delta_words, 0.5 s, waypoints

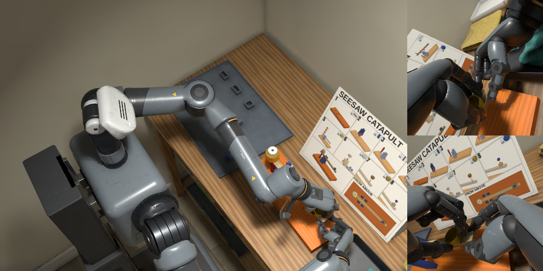R 219 1451 621, -47 37 80, 88 23 41, 6, tips 16 30 123, 25 59 125, 6 45 63, -14 43 56. L 201 1427 641, 4 99 10, -99 2 15, 20, tips 16 -26 123, 25 -60 125, 6 -65 123, -14 -43 56. Camera 1562, -9 83 55, 99 11 0

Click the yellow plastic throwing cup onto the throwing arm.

R up 3 tipaway 0 close 6t508525491i498474488m500500500r500500500 L left 1 down 2 away 2 tipaway 0 close 14t503473491i499515494m500510496r500500500
